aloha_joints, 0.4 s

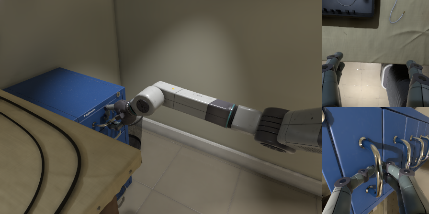R joints 53 45 -14 77 -133 40 0, 856 -451 543, 79 0 -62, -62 0 -79, 2, tips 0 -10 144, 12 10 147, -12 9 146. L joints 19 118 18 108 -62 86 -65, 567 362 822, 0 0 -100, 0 -100 0, 126, tips 0 75 145, 12 -74 147, -12 -74 147. Torso joints 8. Camera 365 40 1043, 39 -74 -55, -87 -49 3
[0.334, 2.067, 0.315, 1.893, -1.084, 1.495, -1.138, 1.00, 0.000, 0.075, 0.145, 0.012, -0.074, 0.147, -0.012, -0.074, 0.147, 0.917, 0.793, -0.249, 1.338, -2.322, 0.704, 0.005, 0.02, 0.000, -0.010, 0.144, 0.012, 0.010, 0.147, -0.012, 0.009, 0.146, 0.008]

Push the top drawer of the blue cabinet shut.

[0.333, 2.068, 0.315, 1.893, -1.084, 1.494, -1.138, 1.00, 0.000, 0.075, 0.145, 0.012, -0.074, 0.147, -0.012, -0.074, 0.147, 0.882, 0.814, -0.236, 1.378, -2.322, 0.704, 0.027, 0.32, 0.000, -0.033, 0.146, 0.012, 0.024, 0.146, -0.012, 0.024, 0.147, 0.008]
